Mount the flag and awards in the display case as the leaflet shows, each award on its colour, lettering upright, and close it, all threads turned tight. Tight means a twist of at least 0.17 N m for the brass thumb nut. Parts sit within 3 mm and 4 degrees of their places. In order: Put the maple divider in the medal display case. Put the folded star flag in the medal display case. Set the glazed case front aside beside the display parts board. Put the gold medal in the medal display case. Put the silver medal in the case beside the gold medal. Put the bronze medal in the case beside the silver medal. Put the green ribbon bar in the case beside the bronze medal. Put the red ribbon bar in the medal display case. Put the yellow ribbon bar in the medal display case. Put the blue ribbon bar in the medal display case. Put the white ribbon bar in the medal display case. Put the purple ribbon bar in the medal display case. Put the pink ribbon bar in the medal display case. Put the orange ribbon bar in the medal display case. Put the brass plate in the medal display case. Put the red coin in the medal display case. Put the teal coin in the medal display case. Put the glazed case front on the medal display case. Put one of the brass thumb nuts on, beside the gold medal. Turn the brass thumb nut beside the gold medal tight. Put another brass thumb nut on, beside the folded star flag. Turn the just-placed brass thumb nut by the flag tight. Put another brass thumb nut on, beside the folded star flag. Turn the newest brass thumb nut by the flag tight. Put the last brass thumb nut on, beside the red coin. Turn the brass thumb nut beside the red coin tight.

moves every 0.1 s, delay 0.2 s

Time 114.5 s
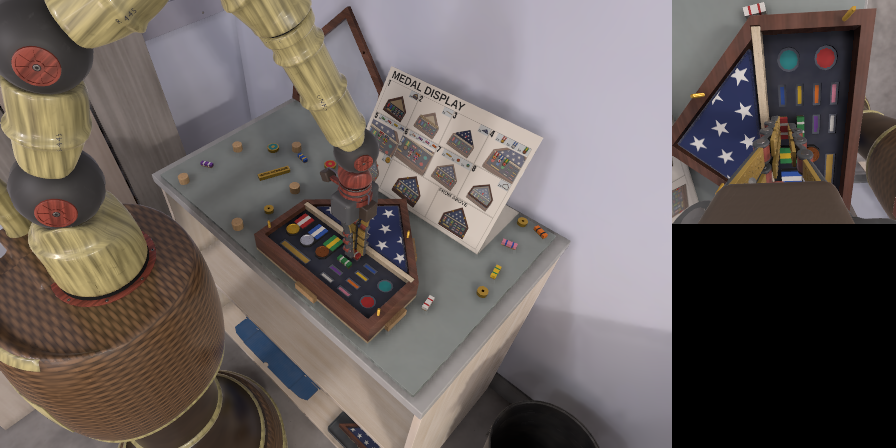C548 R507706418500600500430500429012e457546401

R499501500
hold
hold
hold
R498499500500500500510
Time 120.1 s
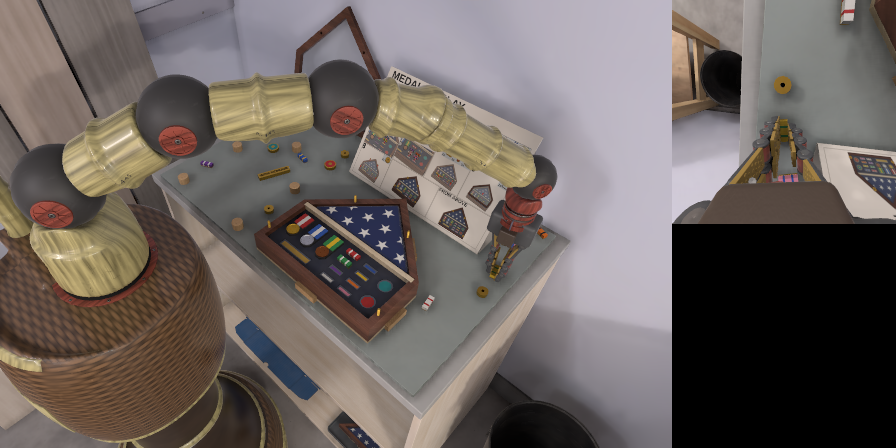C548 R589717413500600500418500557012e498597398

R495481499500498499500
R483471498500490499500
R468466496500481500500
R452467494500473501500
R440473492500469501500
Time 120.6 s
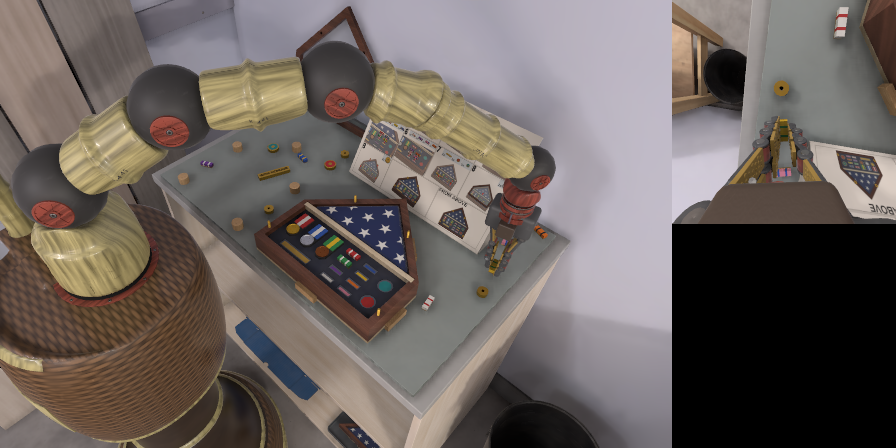C548 R586712413501600500415501553012e495590397

R432480491500467501500
R430484491499467501500
R428489491499467502500
R428493491499467502500
R427496490499466502500
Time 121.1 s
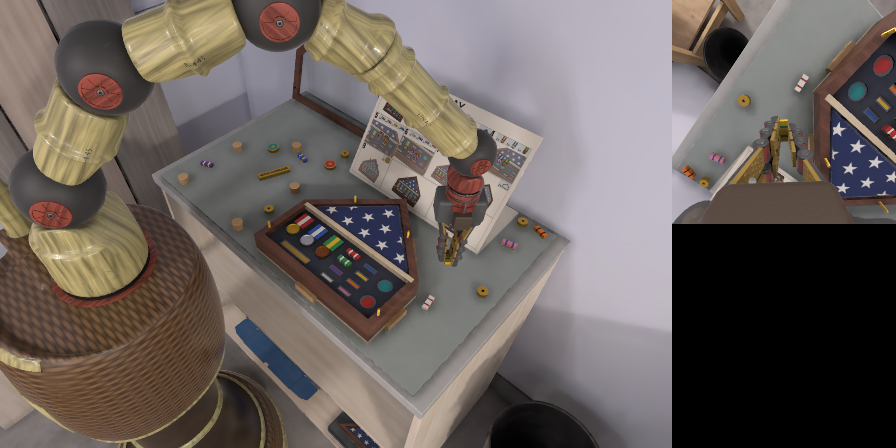C548 R554699409502600500400502498012e478562395

R428499490500466501500
R435503491500467501500
R444507492500470501500
R461511495499477501500
R476512497499485501500
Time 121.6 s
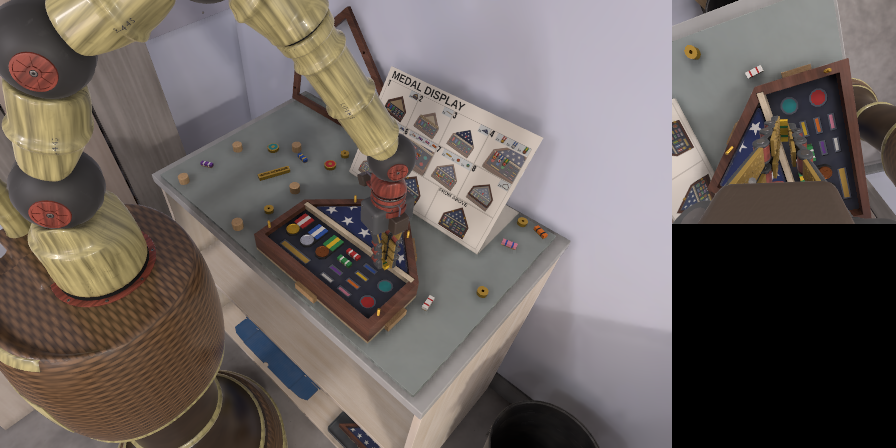C548 R522699405501600501415501448012e460546393

R490508499500493501500
hold
R498498500500500500500
hold
R498498500
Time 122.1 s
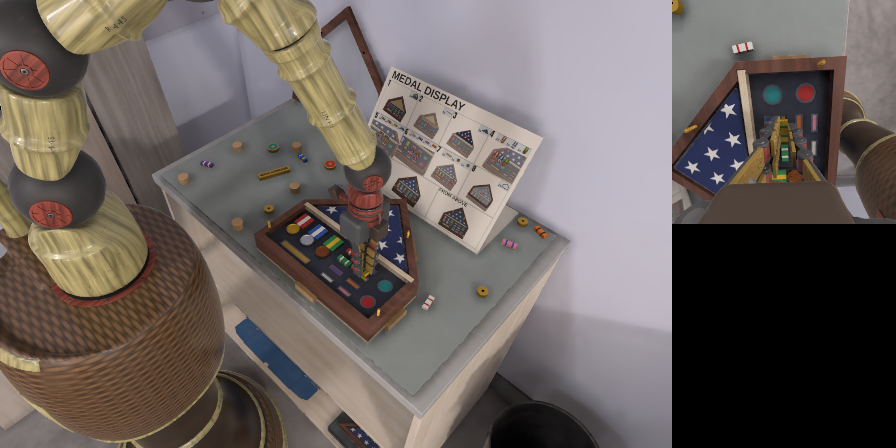C548 R511704404500600500430500429012e458546393

hold
hold
hold
hold
R500500499
R501502499
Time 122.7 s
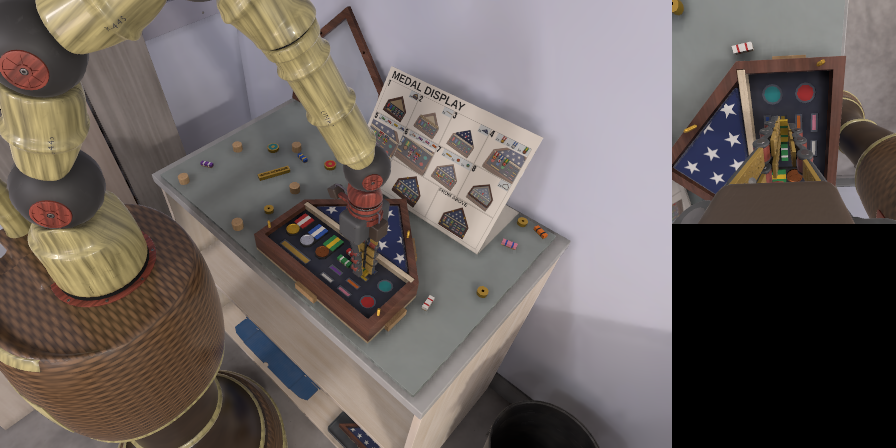C548 R511704404500600500430500429012e458546393

R500505499
R500506500
R498505500
R499503500
R498502500
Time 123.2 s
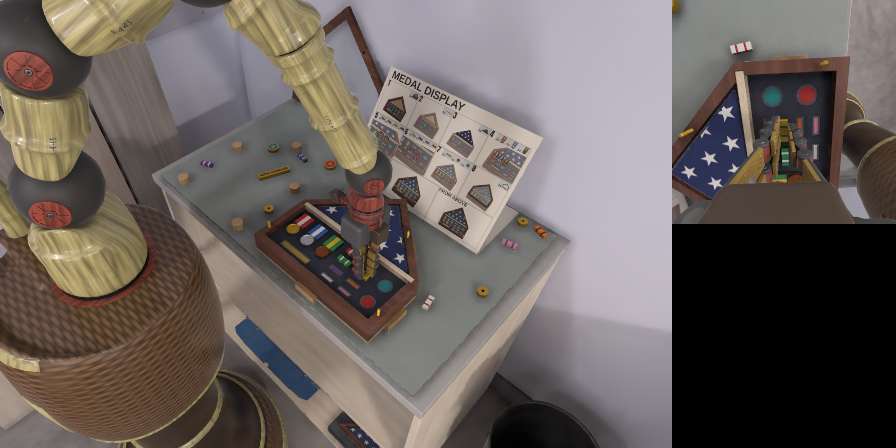C548 R512706404500600500430500429012e459547393

R498502500
hold
R499499500
hold
hold
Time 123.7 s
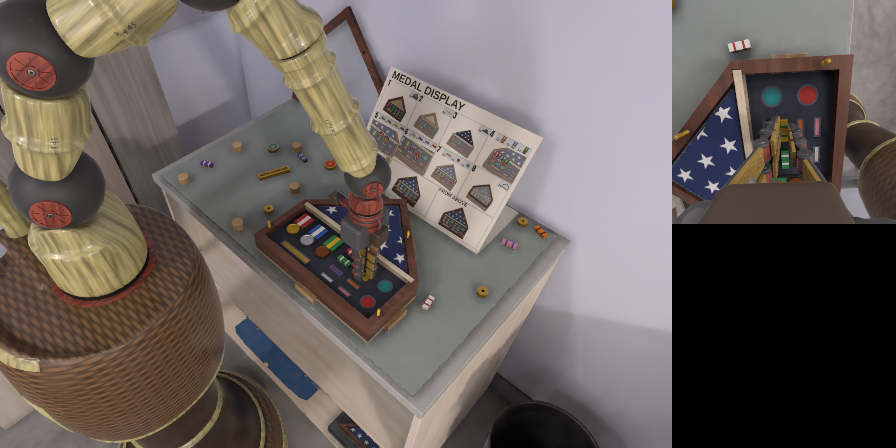C548 R511708404500600500430500429012e461549394

hold
R499498500500500500510
R499498500500500500506
hold
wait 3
R498494500
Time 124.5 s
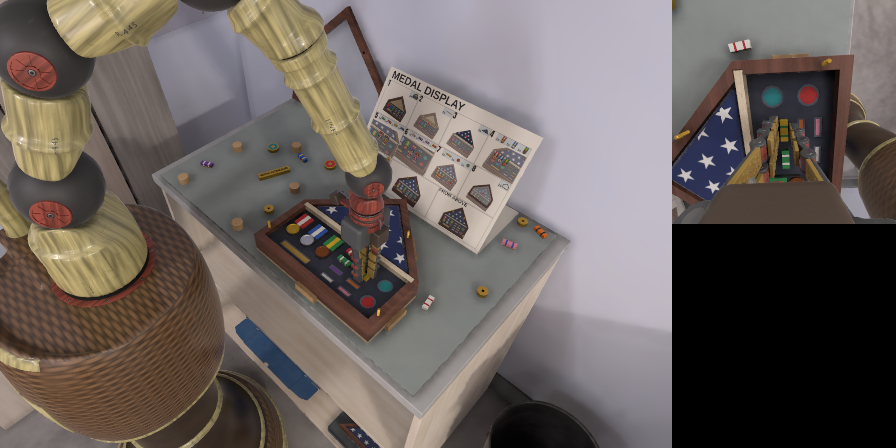C548 R512708404500600500430500429018e461549394

R498487501
R495482510
R489482524500501500500
R483485541500502500503
R479488554500502500500
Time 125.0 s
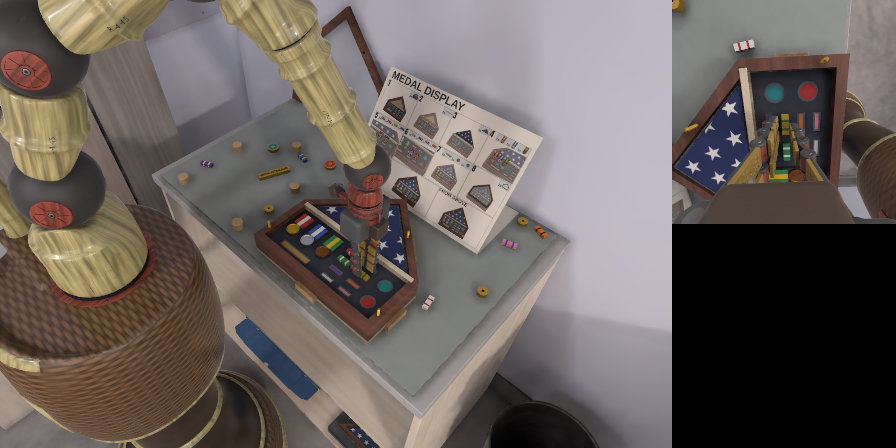C548 R511703406500600500430500429018e458546394

R476492561500502500500
R475495563501502500500
R475497563501502500500
R475498563501503501500
R475499564
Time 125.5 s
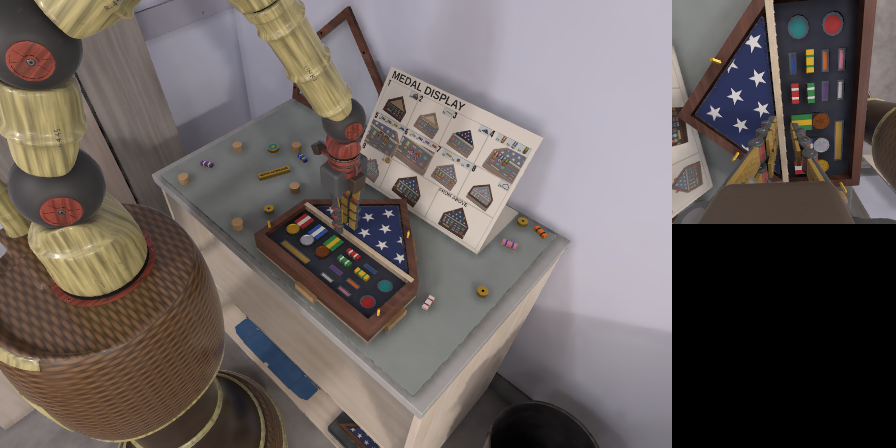C548 R501699435500600499427500432021e450543407

R475500565502502500500
R475501564502502500500
R475502564501503500500
R475504563501503501500
R475505564
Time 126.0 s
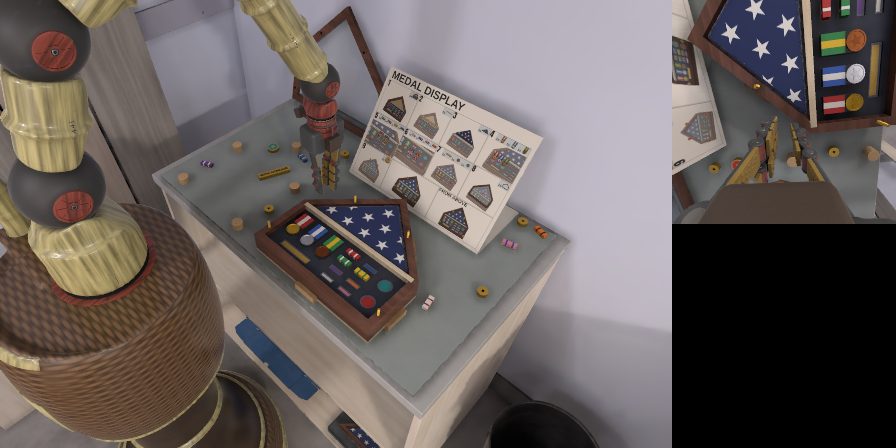C548 R489700467501600499424500435021e444546425

R476506563502502501500
R476507562502502500500
R478510556501503500500
R482511549
R487512536501502501500
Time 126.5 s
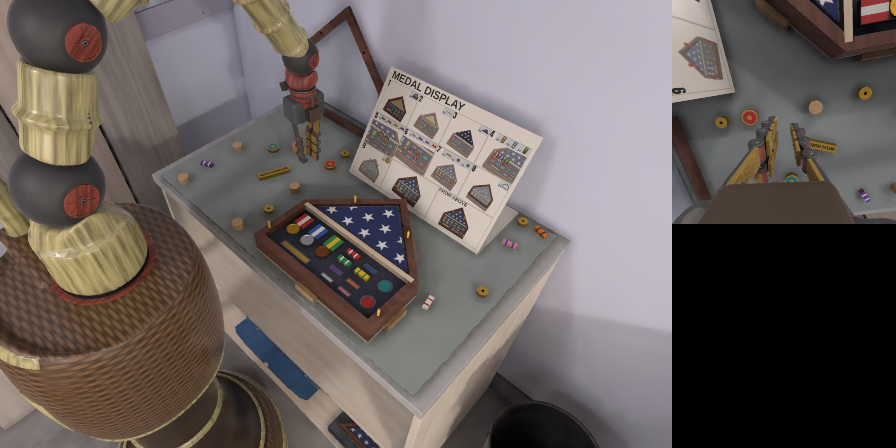C548 R477703500500600499422500438021e438554443

R492511523
R496508511
R499503503
hold
hold
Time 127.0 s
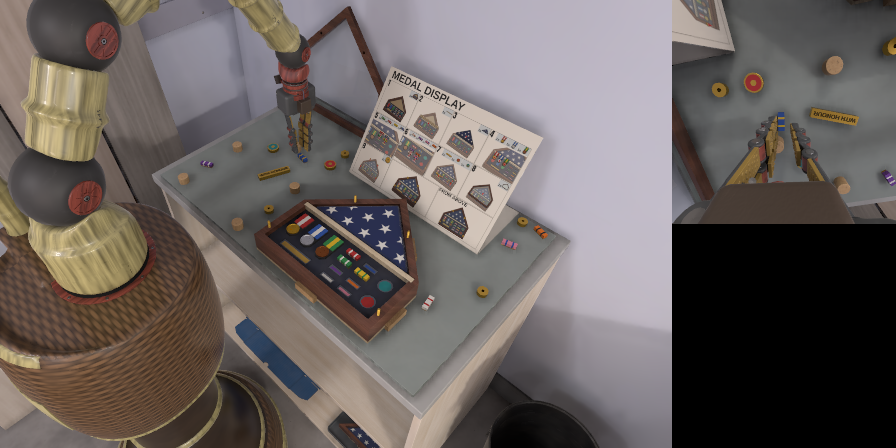C548 R472709514500600499420499440021e436562453

R500499499
hold
R501500499
R502499498
hold
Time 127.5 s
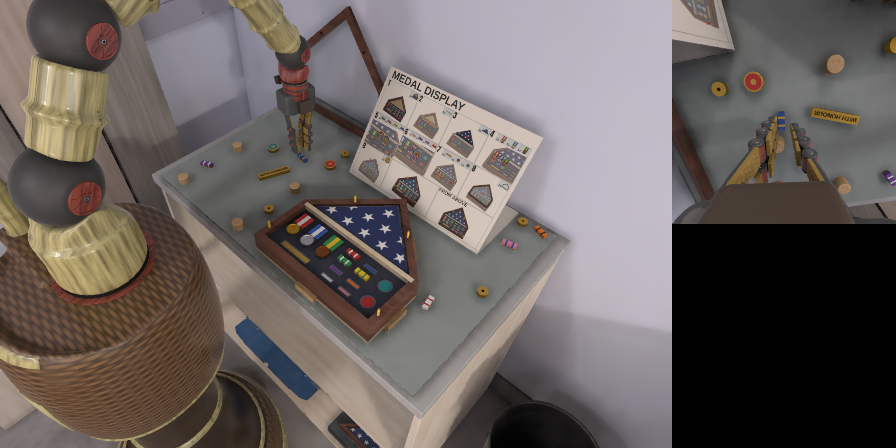C548 R472709514500600500420500440021e436563454

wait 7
R500498498
hold
Re503500505
hold
hold
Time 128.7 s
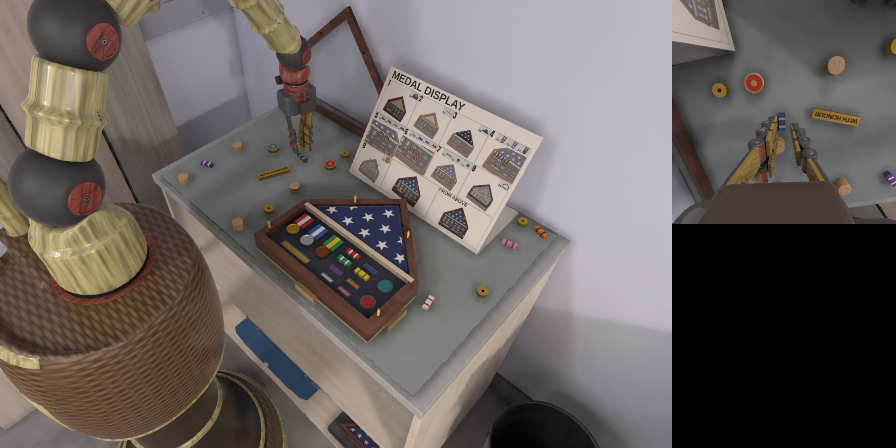C548 R473709514500600500420500440021e437563454

hold
hold
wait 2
R502504499500501500500
R503510499500502500500
R502515499
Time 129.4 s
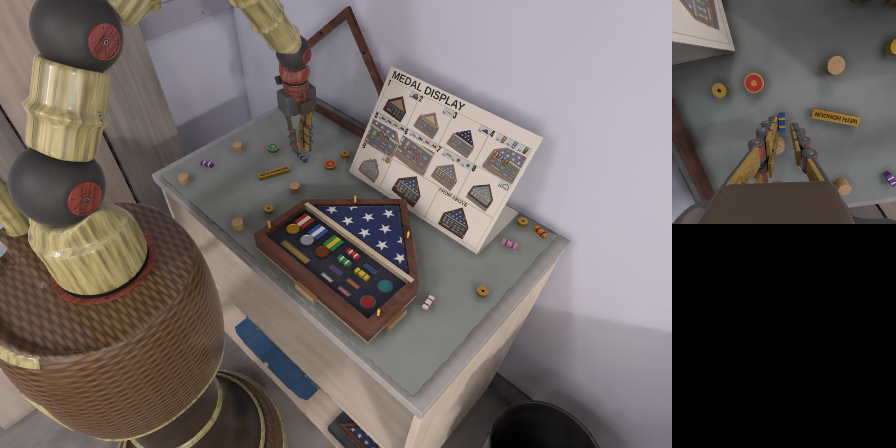C548 R473709514500600500420500440021e437562454

R501515499
R500512498
R500506498501500499487
R500502498
hold
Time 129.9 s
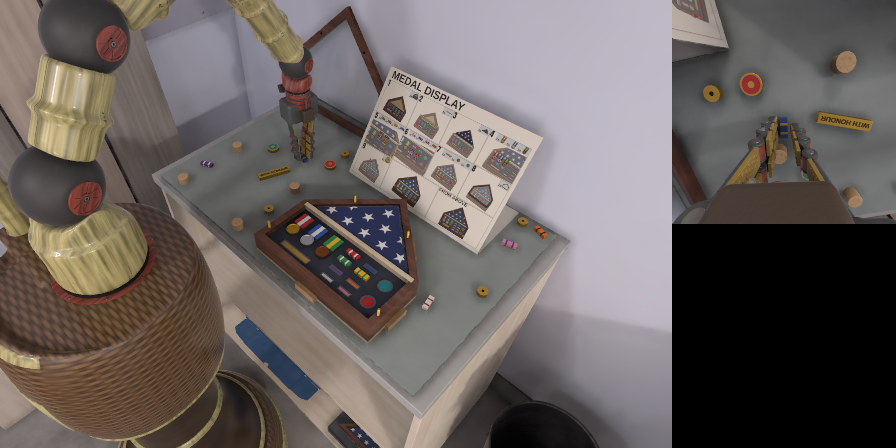C548 R473716514500600499419499441021e439567456

hold
hold
hold
hold
hold
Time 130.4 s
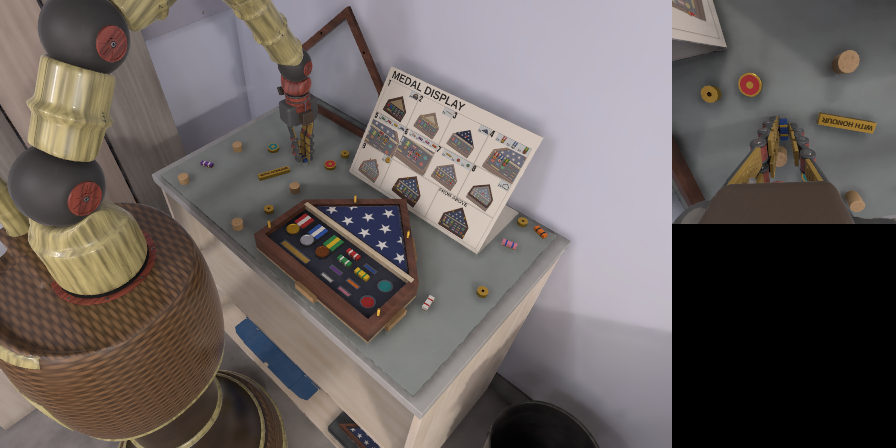C548 R473717514500600500419500441014e439567457

R500497498
R500491498500500500496
R501483495
R506475486500499500500
R512472473500498501500
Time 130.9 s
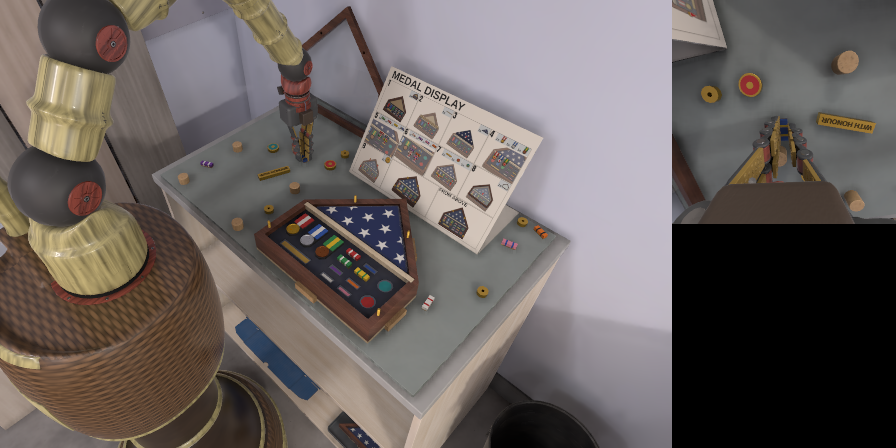C548 R473717514500600500419500441012e438567456

R518473457500498501500
R523477446500498500500
R525481440499497500500
R526485438499497500500
R526488437
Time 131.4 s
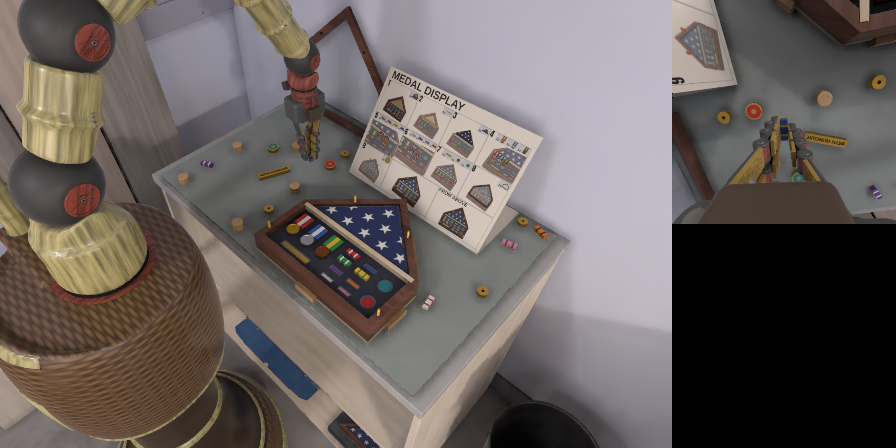C548 R480705499500600501421501439012e440555444

R527490437499498500500
R527491437499497499500
R527494436499497499500
R527495436499497500500
R527496437498498500500
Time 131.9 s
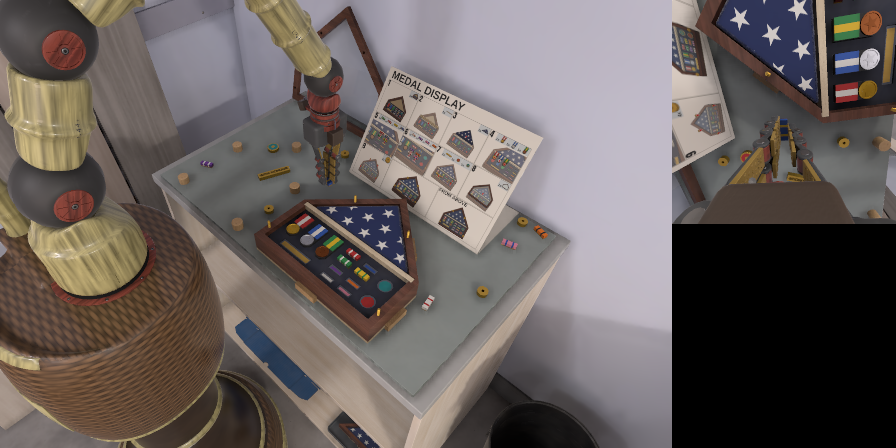C548 R493699468500600501424501436012e445546426

R527497437498498500500
R526500437499497499500
R526501437499497499500
R525503438499497499500
R523505446
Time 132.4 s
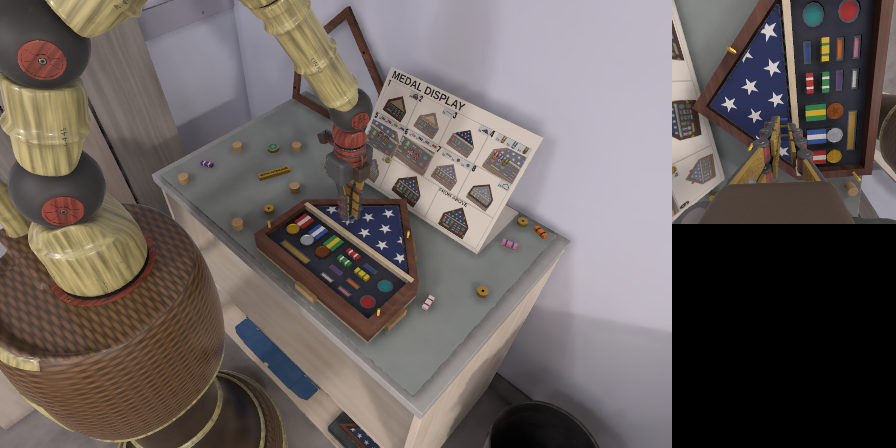C548 R506698436499600501427500432012e452544409

R519508455499498500500
R513509469
R507510481498499499500
R502506492499499499500
hold
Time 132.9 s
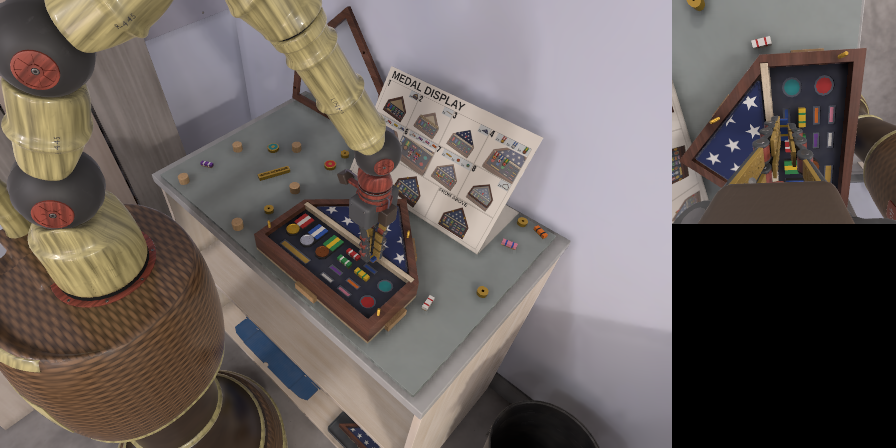C548 R516702411499600501429500430012e459546396

hold
hold
hold
hold
hold
R498498501
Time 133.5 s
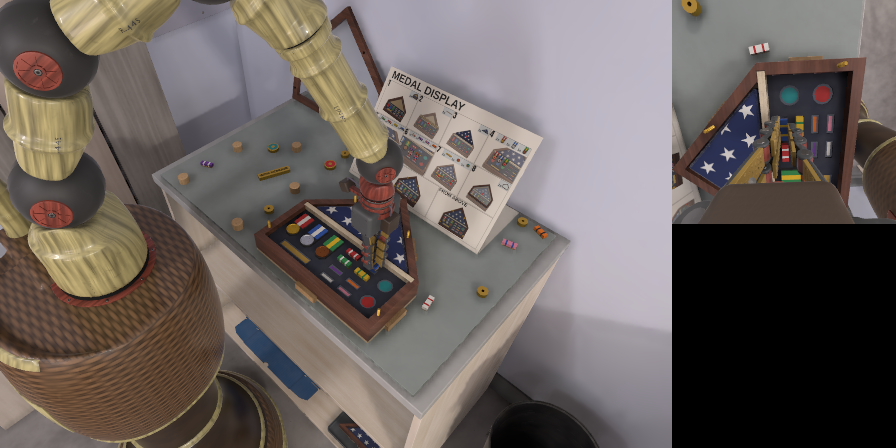C548 R517704409500600500430500429012e461547395

hold
R498498501
hold
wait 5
R498501500
R497503500
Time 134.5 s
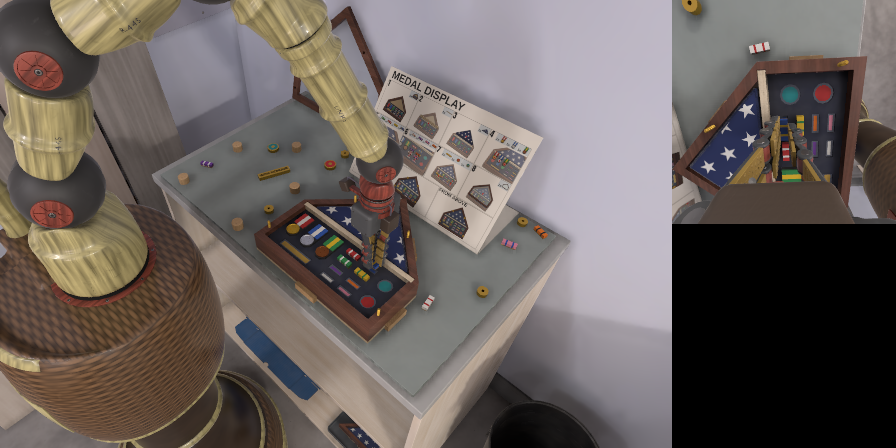C548 R517704409500600500430500429012e461547396

R497505500
R498505500
R499505499
R499503500
R499502500
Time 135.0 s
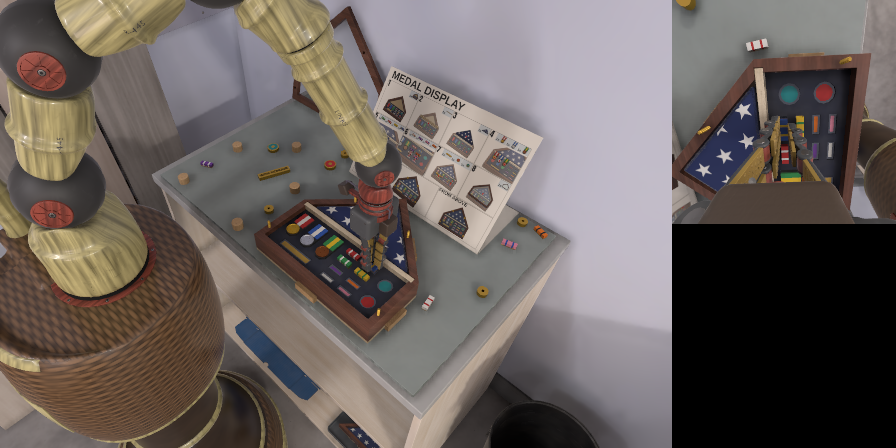C548 R516706409499600500430500429012e462549396

R499501500
hold
hold
R498499500500500500510
R498499500500500500504
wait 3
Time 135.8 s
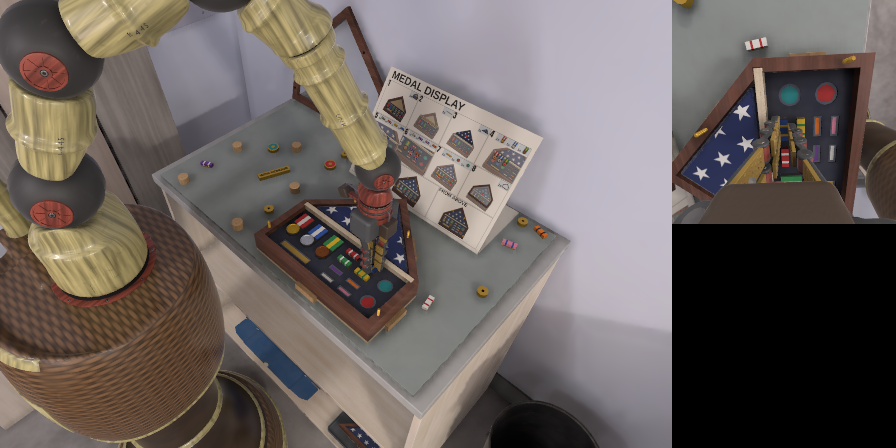C548 R516708409500600500430500429012e463550396

hold
R499497500
R500491499500499499500
R502484498500496499500
R506480496500486500500
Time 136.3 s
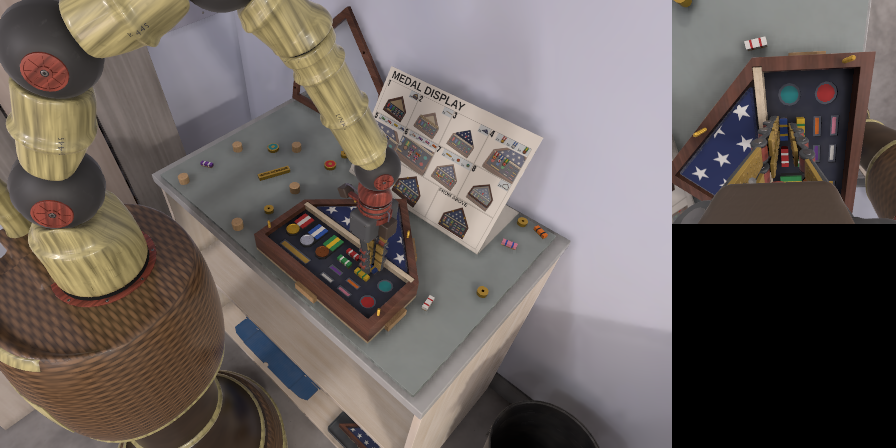C548 R516708409500600500430500429016e463550396

R512482493500475500505
R519483489499464500500
R526484486499458500500
R529484484499455500500
R530487483500455500500
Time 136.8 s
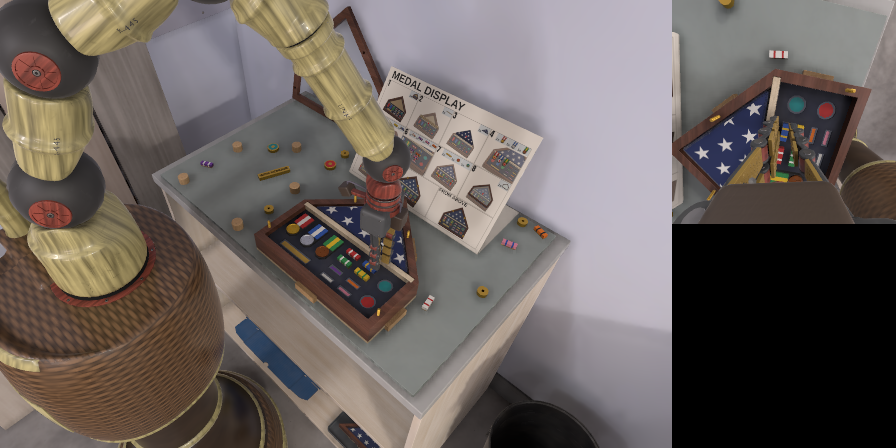C548 R521700406500600500455500411016e461547394

R530490483500455500500
R530495483500455499500
R529503484499454499500
R527511484499455499500
R521522487499460499500
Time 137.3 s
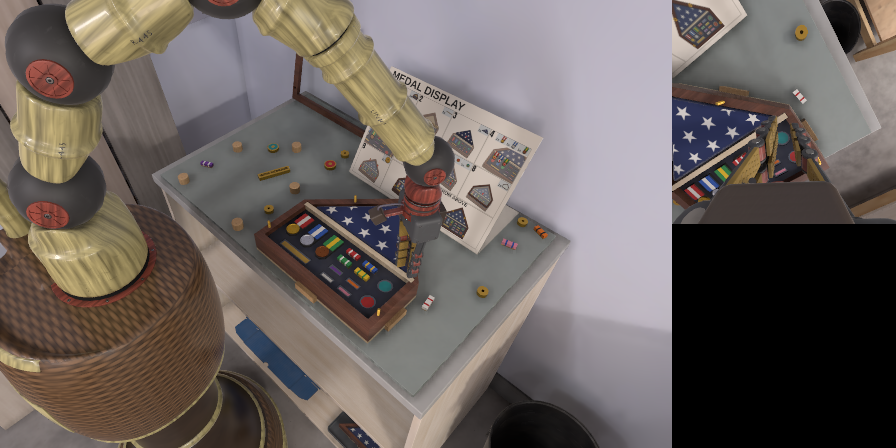C548 R537695398499600501532501405021e467549389

R515528491500468499500
R507528495500480499500
R502521498500491499500
R499510500
R498502500
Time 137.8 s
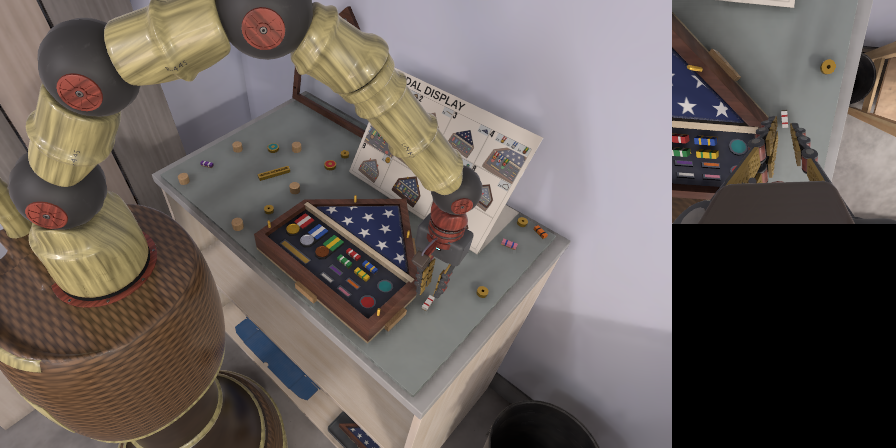C548 R547706392499600501581501441021e477560386

hold
hold
hold
hold
R499498500
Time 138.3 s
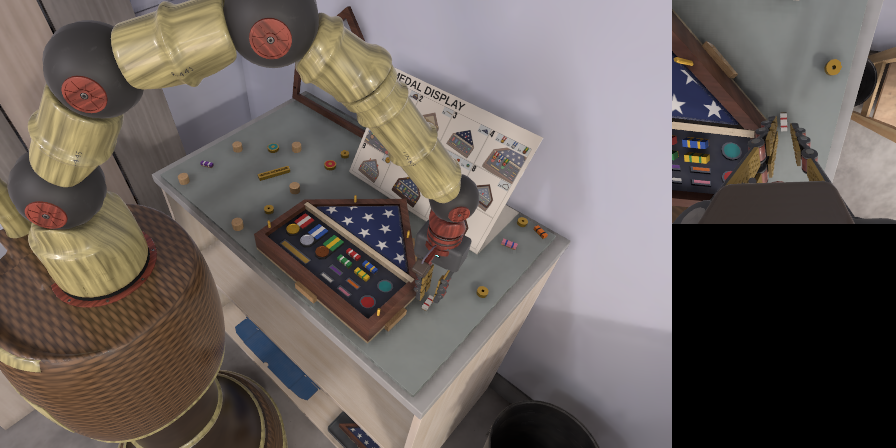C548 R547710392500600500582500443021e478562386

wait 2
R499504501
R499511501
R499516501
R499514501
R499510500
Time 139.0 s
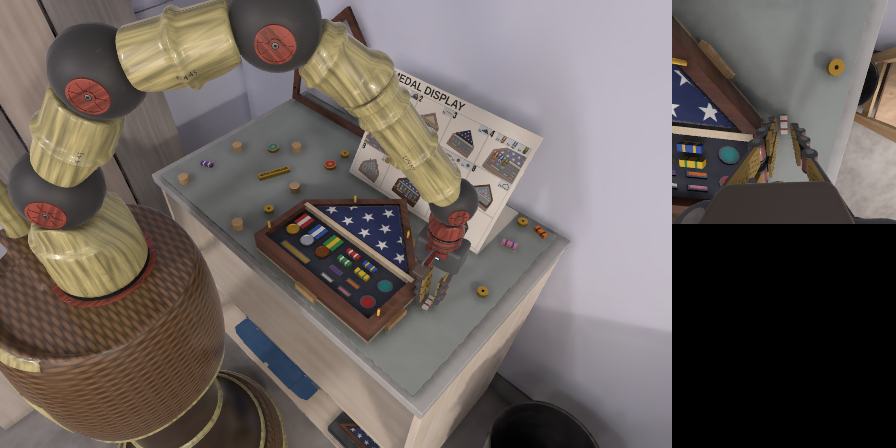C548 R547713392500600500582500442021e479564387

R498506500500501499487
hold
R498499500500500500500
hold
hold
